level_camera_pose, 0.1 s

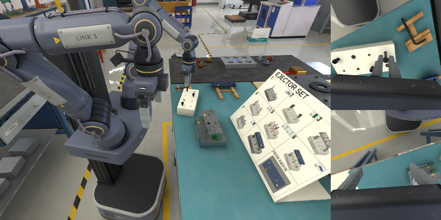R -44 309 394, 0 100 0, 22 0 97, 110. L 115 493 875, -1 100 0, 48 0 87, 12. Base. Camera 589, -1 62 79, 100 2 0
R489577348500600500522500597110 L529623469499600500548500587012 B500500500

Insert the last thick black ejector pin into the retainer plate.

L529617469500600500548500587000
